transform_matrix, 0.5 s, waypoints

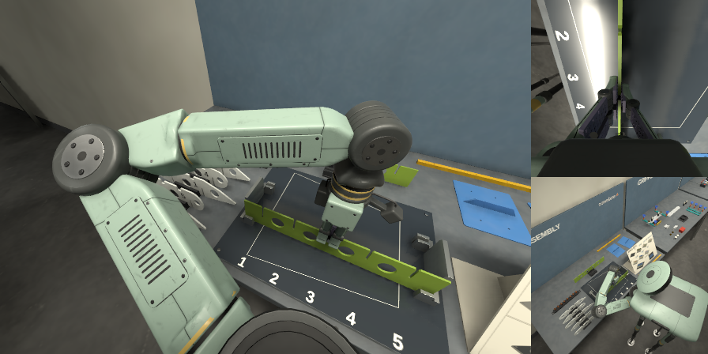R 488 -51 72, 0 0 -100, 98 -20 0, 4. Base. Head 15 43. Camera 236 22 457, 70 19 -69, 26 -97 0
matrix: 0.196 0.981 -0.002 0.488 0.981 -0.196 0.004 -0.051 0.004 -0.003 -1.000 0.072; gripper: 0.004
base: 0.000 0.000 0.000
head: 0.265 0.756

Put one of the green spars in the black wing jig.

matrix: 0.203 0.979 -0.001 0.488 0.979 -0.203 0.004 -0.051 0.003 -0.002 -1.000 0.061; gripper: 0.000
base: -0.001 0.000 -0.001
